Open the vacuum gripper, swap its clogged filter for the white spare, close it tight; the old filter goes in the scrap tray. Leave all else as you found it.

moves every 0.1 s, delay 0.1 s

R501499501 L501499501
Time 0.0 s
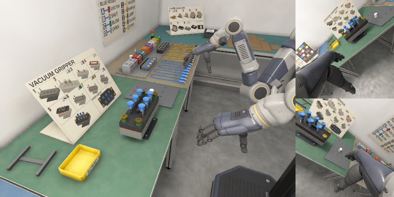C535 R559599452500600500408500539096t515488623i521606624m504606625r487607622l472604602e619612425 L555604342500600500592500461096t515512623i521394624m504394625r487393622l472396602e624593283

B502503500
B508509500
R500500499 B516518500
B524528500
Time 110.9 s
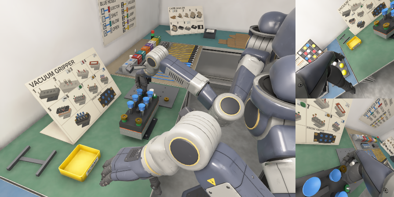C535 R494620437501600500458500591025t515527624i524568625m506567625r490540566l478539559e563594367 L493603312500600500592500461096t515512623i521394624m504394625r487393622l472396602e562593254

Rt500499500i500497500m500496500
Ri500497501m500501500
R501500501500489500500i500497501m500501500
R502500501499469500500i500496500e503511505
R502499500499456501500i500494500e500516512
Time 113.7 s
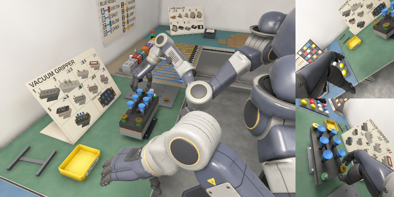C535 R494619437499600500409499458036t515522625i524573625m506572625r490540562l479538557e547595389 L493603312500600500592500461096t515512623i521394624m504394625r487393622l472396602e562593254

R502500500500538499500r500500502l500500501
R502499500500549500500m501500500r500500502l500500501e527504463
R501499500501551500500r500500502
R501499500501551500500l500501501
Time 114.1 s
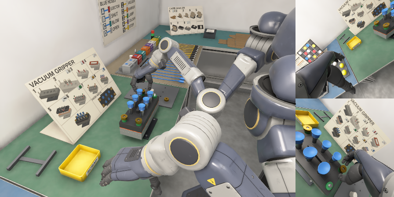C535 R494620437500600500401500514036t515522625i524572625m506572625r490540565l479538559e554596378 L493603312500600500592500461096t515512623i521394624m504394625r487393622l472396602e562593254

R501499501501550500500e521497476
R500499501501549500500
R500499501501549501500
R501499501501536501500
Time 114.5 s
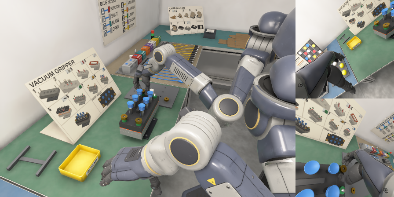C535 R494620437501600499438501578036t515522625i524572625m507572625r490540566l479539560e563595368 L493603312500600500592500461096t515512623i521394624m504394625r487393622l472396602e562593254

R501499501501516500500
R501499501
hold
Rt500502500m500499500
Rt500506500i500495500m500495500
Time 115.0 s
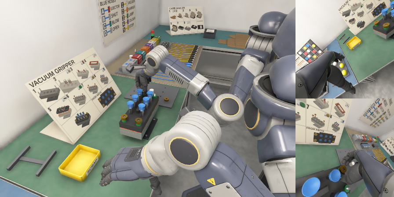C535 R494619437500600500458500591036t515522625i524572625m507572625r490540566l479539560e563594367 L493603312500600500592500461096t515512623i521394624m504394625r487393622l472396602e562593254

hold
Rt500506500i500495500m500495500
Rt500505500i500495500m500495500
Rt500500499i500495500m500495500
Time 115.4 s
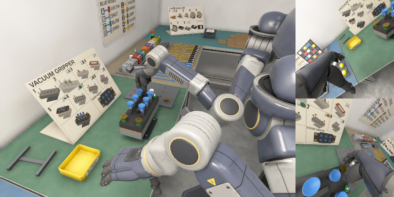C535 R494619437501600500458500591024t515527625i524566625m507566625r490540566l479539560e563594367 L493604312500600500592500461096t515512623i521394624m504394625r487393622l472396602e562593254

Ri500495500m500495500
Ri500495500m500500499
Rt500508498i499498499m499497498
Rt501516496i499496498m499494497r500501498l500500498
Rt501517496r500500497
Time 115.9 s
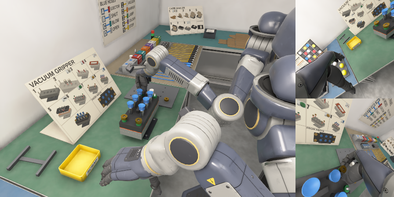C535 R493620437501600500458500591021t515527624i524561626m507564625r490540566l479539560e563594367 L493604312500600500592500461096t515512623i521394624m504394625r487393622l472396602e562593254

R502499500500487500500i499494498m500493498r500500497l501500497
R501499501499467500500t501514497r500500497
R501500501499455500500r500500497l501500498e498513512
R501500501500450501500t500515496i498493498m500492497r500500497l500500498
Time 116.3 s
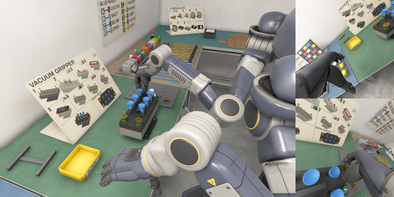C535 R494620437501600500437501578018t516530624i524562625m506564625r490540562l479539557e563595368 L493603312500600500592500461096t515512623i521394624m504394625r487393622l472396602e562593254

R501500501500449501500t500517495i498492498m500491497r500500497l500500498
R501500501500449501500t500519494i498491497m500491496l500500498
R501500501500448500500r500501498l500501498e469491530
R501500501500448500500l500501498
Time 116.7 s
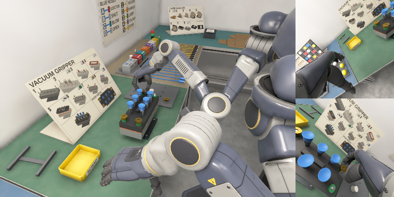C535 R494619437500600501401500513018t517529624i523562625m506563625r491540559l479539554e557599378 L493603312500600500592500461096t515512623i521394624m504394625r487393622l472396602e562593254

R501499501499460500500t499520493i499492497r499501498e477491530
R501499502499481500500
Rm499492497r499501499l500501499
hold
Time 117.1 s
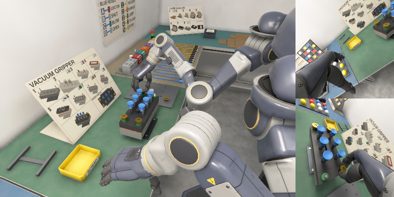C535 R494619437500600501409500458018t517530624i524562625m507563625r490541557l479541552e547595389 L493603312500600500592500461096t515512623i521394624m504394625r487393622l472396602e562593254

Rt497519494r500502499l500501499
Rt498510498i499495499m500495499r500501500
Rt501500500i500499500m501500500r500499500l500499500
Rt500499500i500501500m501501500
R501500501t500498500i500503500m500503500
Rt499497500i500504500m500504500
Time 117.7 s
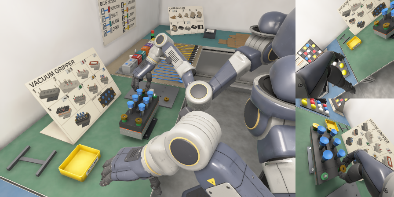C535 R494619437500600500409500458022t518527625i524563625m507564625r490541556l478541551e547595389 L493604312500600500592500461096t515512623i521394624m504394625r487393622l472396602e562593254

Rt499494500i500508500m500507500r500499502l501500502
Rt498494500i500506500r500499504l501499503
Rt498497500i500504500r500500507
Rr500500505l500499505
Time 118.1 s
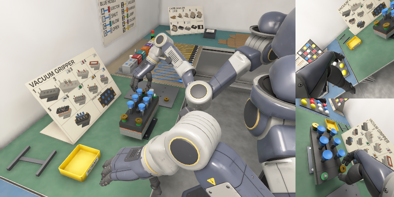C535 R494619437500600500409500458035t516522625i524571625m507571625r490540559l479540554e547595389 L493603312500600500592500461096t515512623i521394624m504394625r487393622l472396602e562593254

Rr500500504
R501500500500512500500l500500504
R501500500500533500500r500500502
R502499500500546500500r500500502e525504463
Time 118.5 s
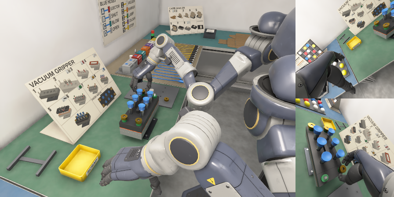C535 R494620437500600500404500472035t515521625i524572625m507572625r490540564l478539559e548596387 L493604312500600500592500461096t515512623i521394624m504394625r487393622l472396602e562593254

R502499500500550500500
R502499500500551500500
R501499501501550500500e523498474
R500499501501549500500
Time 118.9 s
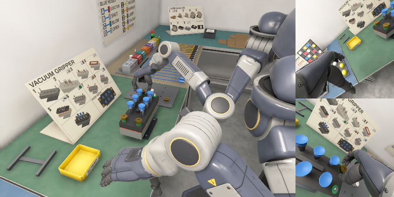C535 R494620437501600499411501546035t515521625i524572625m507572625r490540566l478539559e559597373 L493603312500600500592500461096t515512623i521394624m504394625r487393622l472396602e562593254

R500499500501549500500
R500498500502541500500
R501499501502522501500
hold
